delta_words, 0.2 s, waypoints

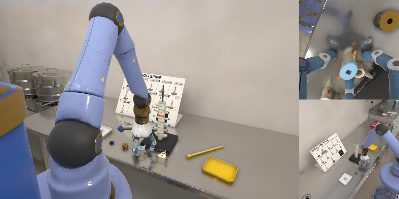R -21 508 691, 0 100 0, 41 0 91, 53, tips 0 -35 147, 30 18 147, -30 18 146. Base. Camera 525, 1 35 94, 100 -4 0

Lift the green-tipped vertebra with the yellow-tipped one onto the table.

R up 4 near 1 open 1t500500500i500500500m500500500
